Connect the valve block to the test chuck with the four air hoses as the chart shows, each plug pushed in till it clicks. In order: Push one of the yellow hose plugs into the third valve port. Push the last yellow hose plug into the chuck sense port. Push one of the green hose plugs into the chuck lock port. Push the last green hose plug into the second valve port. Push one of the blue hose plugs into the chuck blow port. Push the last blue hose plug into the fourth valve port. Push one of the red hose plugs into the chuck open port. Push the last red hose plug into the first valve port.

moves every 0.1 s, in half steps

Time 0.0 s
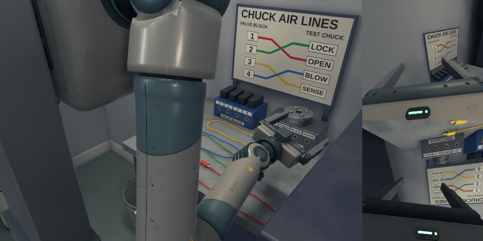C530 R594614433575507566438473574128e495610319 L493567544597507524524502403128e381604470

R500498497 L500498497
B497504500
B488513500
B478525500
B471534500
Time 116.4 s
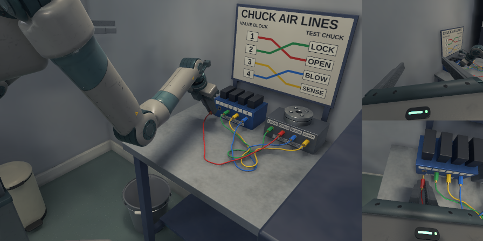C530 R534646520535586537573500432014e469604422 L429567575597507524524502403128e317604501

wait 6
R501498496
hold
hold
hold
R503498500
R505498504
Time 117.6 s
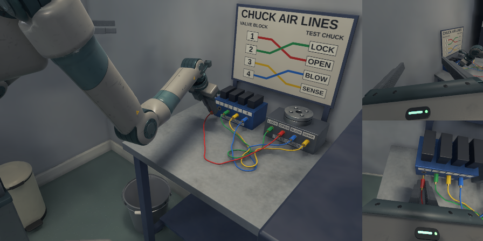C530 R535646521535586537573500432014e469604423 L429567575597507524524502403128e317604501

R508496506
R508496506
R507498504
R507498504501500498500
R507498504
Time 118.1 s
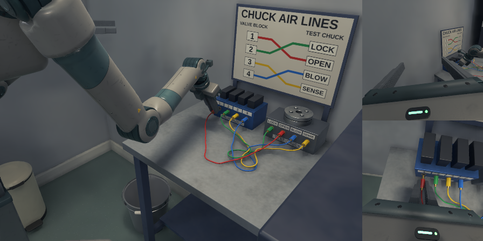C530 R537646522535586537573500432014e471603424 L429567575597507524524502403128e317604501

R508496506
R509496508
R511496509
R515498510
R515498513
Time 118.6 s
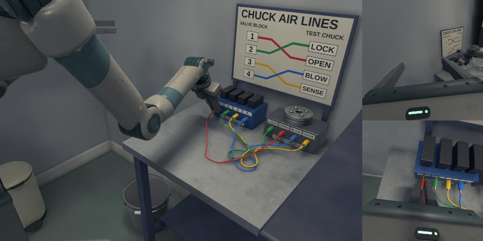C530 R538646524535586537573500432014e472601426 L429567575597507524524502403128e317604501

R519498515
R519498515
R517498514
R514498509
R506498499
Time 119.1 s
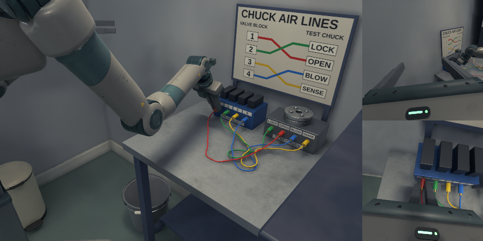C530 R540646526534587537573500432014e474600428 L429567575597507524524502403128e317604501

R499498492
R498498490
hold
hold
hold
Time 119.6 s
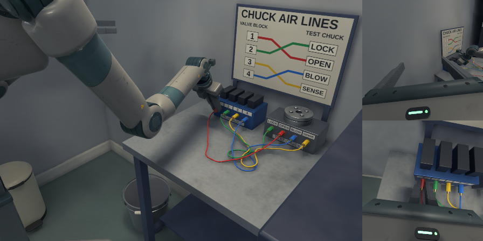C530 R540646526535586538573500432014e473601427 L429567575597507524524502403128e317604501

hold
hold
R503498497
R507498504
R507496504
hold
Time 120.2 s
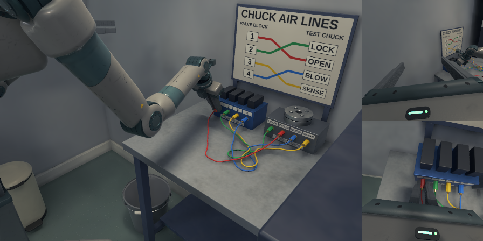C530 R540646526535586537573500432014e473600427 L429567575597507524524502403128e317604501

R506496499
R501496496501500498516
hold
hold
hold
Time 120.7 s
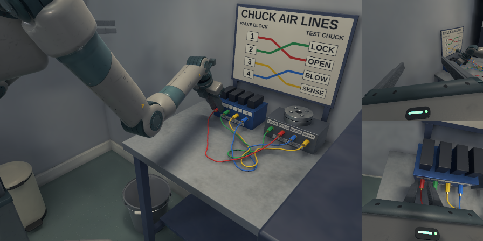C530 R540646526535586537573500432030e473600427 L429567575597507524524502403128e317604501

R497496495
R494482492
R489464486
R482440478
R473424467
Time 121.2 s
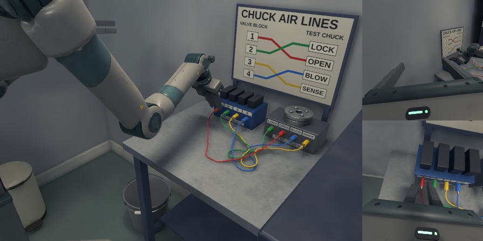C530 R538641524535586538573500432030e472601426 L429567575597507524524502403128e317604501

R463410457
R453402446
R447400439
R444404436
R444418439
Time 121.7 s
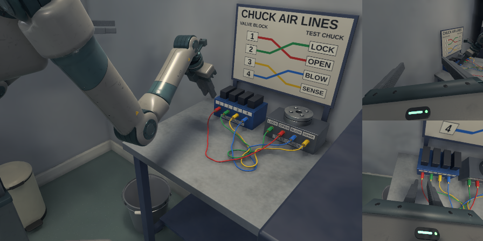C530 R529622514535586538573500432030e469604422 L429567575597507524524502403128e317604501

R449430445
R459448456
R471462466
R482474478
R490484484
